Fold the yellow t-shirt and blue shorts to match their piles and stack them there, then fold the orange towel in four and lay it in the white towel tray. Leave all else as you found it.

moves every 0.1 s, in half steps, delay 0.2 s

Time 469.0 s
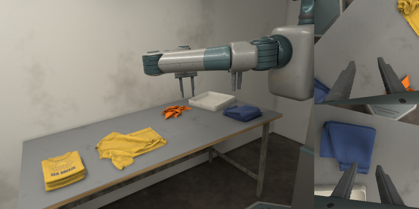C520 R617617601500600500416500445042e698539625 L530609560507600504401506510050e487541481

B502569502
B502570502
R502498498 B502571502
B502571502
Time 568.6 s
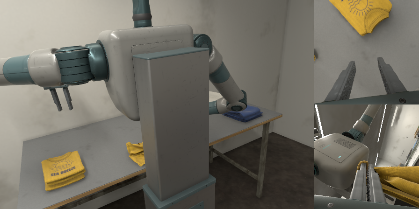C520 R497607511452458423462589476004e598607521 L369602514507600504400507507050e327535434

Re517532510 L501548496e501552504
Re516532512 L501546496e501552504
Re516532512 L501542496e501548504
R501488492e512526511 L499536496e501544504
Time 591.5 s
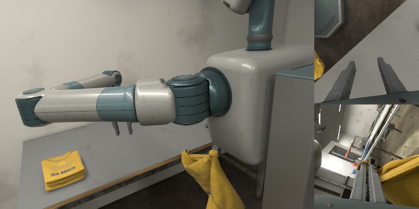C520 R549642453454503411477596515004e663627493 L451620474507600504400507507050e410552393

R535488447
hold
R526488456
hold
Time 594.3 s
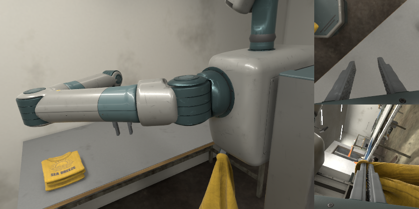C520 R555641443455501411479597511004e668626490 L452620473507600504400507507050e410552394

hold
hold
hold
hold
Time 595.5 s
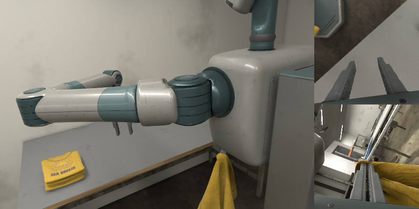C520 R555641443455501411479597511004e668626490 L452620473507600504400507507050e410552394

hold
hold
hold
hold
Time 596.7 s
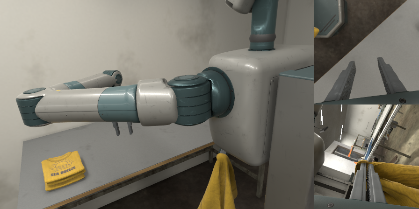C520 R555641443455501411479597511004e668626490 L452620473507600504400507507050e410552394

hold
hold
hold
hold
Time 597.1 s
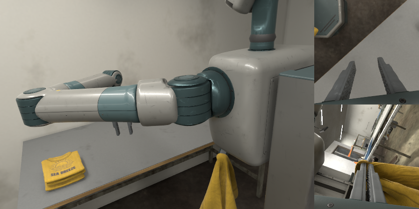C520 R555641443455501411479597511004e668626490 L452620473507600504400507507050e410552394

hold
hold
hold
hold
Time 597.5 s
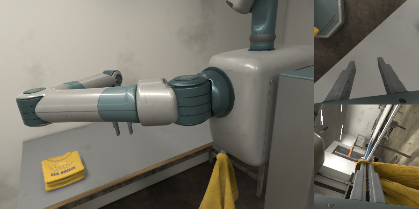C520 R555641443455501411479597511004e668626490 L452620473507600504400507507050e410552394

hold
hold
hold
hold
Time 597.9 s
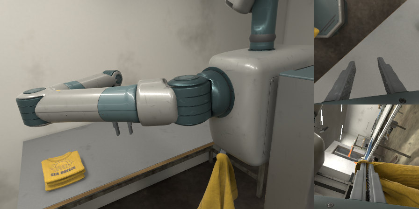C520 R555641443455501411479597511004e668626490 L452620473507600504400507507050e410552394

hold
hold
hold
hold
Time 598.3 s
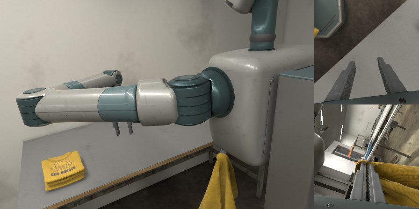C520 R555641443455501411479597511004e668626490 L452620473507600504400507507050e410552394

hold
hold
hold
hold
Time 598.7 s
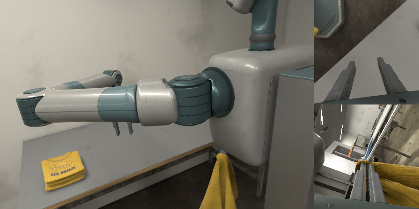C520 R555641443455501411479597511004e668626490 L452620473507600504400507507050e410552394

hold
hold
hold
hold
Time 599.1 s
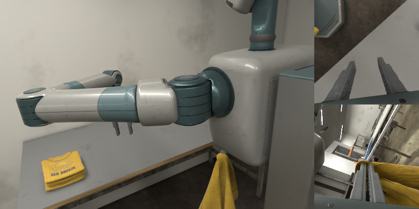C520 R555641443455501411479597511004e668626490 L452620473507600504400507507050e410552394

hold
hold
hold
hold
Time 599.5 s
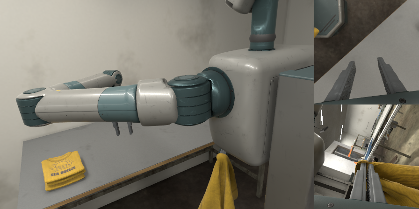C520 R555641443455501411479597511004e668626490 L452620473507600504400507507050e410552394

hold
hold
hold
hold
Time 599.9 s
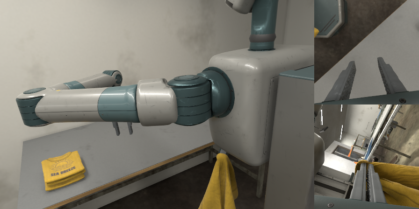C520 R555641443455501411479597511004e668626490 L452620473507600504400507507050e410552394

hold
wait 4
R502500500511500521500 L500500488504502499503
R502500500522500543500 L499500476506504499507
R502498498536500572500 L497502466508504499500
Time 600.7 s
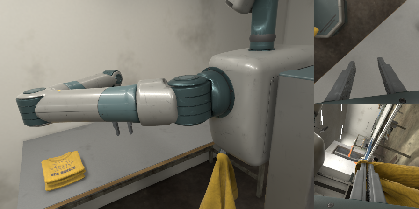C520 R555641443455501411479597512004e668626489 L452620473507600504400507507050e410552393

R502498498547498590500 L497502460510506499503
R501498496553498606500 L498502456512506496500
R500500498558498615500 L499502452514508496504
R500500498561498621500 L499502448514508496500
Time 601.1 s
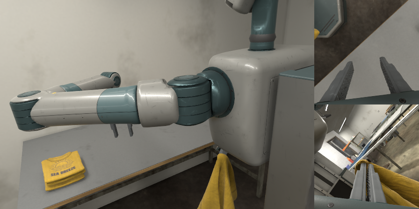C520 R556641443455501411442576530004e668630484 L451620468508599509401507511060e409553383

R500500498561498623500e483536448 L498502444514508496503
R502498500561498623500 L498502442516510496500
R502500500561498623500 L500504439518510496504
R502498498563498622500 L501506435518510496500
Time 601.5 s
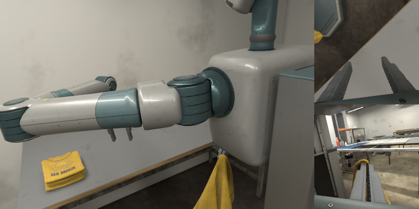C520 R555641443455501411411508545004e666635476 L450621459510598517402508516067e409553368

R502498498563498622500 L501506435518510496504
R504498497561498619500 L501506433518510496500
R502498500555498607500e476526457 L503506435520512495503
R498492498541498577500 L505506433520512495500
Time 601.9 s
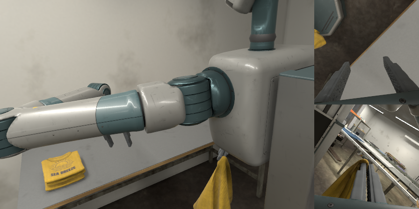C520 R555641443455501411432434533004e663640468 L450622449514596526403508523075e412553349

R494484497530496544500 L505508433520512495504
R492478497521494521500 L505508433520512495500
R490474497518494514500 L505508435520510495503
R488472498518494512500 L507508436520510495500
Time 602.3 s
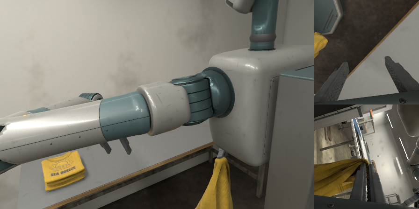C520 R555640443456504410466407513004e660642466 L451624438519592536405508530082e418550330

R486470498520494511500 L507508436520510495504
R484468498522494511500 L508508438520512497500e556474411
R484466498524494511500 L510508438518512498500e556478424
R482466498524494511500 L510508442518510498500
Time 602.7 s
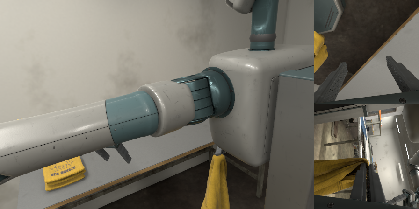C520 R552636443459511409472404501004e656642470 L451625427524586544407506537089e428545313

R482464498526492513500 L510510444518510496500
R480462499526492515500 L511510448516510496500
R478460499528490514500 L510510452516510496500
R476460499528490514500 L510508456516508496500
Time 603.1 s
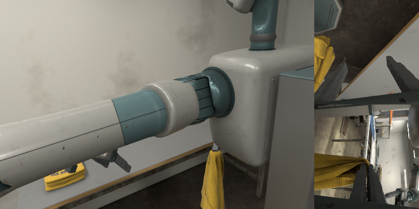C520 R549630442462521410479403486004e650642477 L453627417528581552410504543089e437541302

R476458501530490516500 L510508458514508496500
R474460502530492516500 L511506460514508498500
R474458500530492516500 L511506464512508498500
R472458502530490516500e424486551 L512506468510506499500
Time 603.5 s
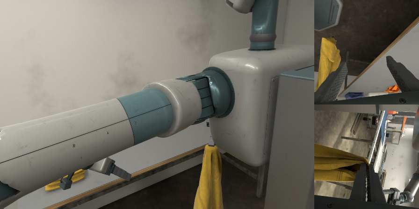C520 R544623442464533413488406469004e640640485 L454629410533575557412502548089e444540296

R472458502532490516500e418482552 L510504472508504497500
R470458504533490518500 L507502481506504497500
R468458504535490517500 L505500489
R468458504535490517500
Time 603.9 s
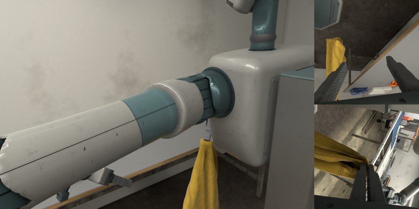C520 R539617443465546418499413452004e627637494 L456630405536572560414500551089e448541291

R466458505532490516500
R467460507532490516500
R468460504532490516500e423442559
R469462506533490518500e432428564
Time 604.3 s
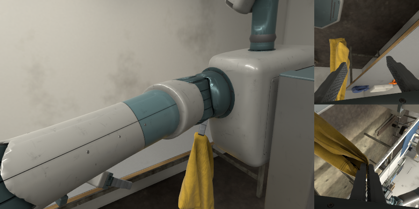C520 R533610444465558426510424436004e613631503 L456630404537571560414500552089e449542291

R469462506533490518500e436426561
R469464508532490516500e432434548
R469464508530490516500e431438538
R469466508530490516500e439432541
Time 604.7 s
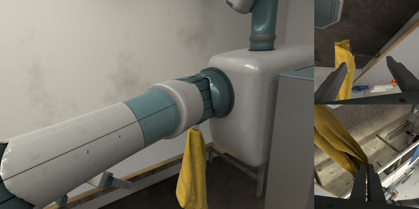C520 R527604445463568436521439423004e602620513 L456630404537571560414500552089e449541291

R469468508530490514500e448422548
R471468508528492514500e451422541
R473470508526492515500
R473472508526492515500
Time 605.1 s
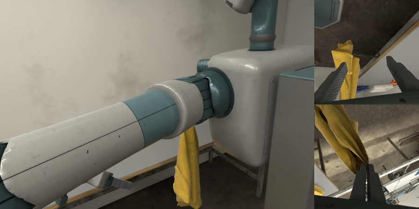C520 R521598446461575447530456415004e592608520 L456630404537571560414500552089e449541291

R473472506524492513500
R473474506524494511500e461438522
R475476506522494511500e472426528
R476476505522494511500e475432526
